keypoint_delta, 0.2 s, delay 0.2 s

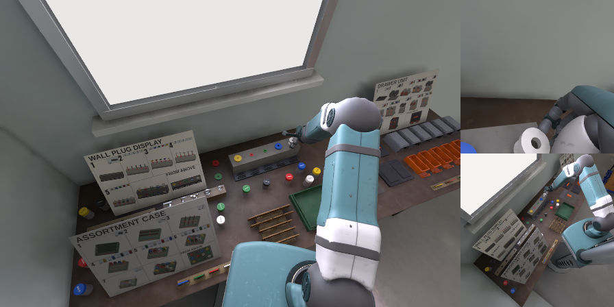R 313 808 644, -16 98 8, 43 -1 90, 19, tips 17 23 107, 17 69 108, 6 44 67. Base. Camera 910, 0 82 58, 100 0 0

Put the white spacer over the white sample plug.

R497519503507501507502499500t500500498i501497499m500500500 B500500500
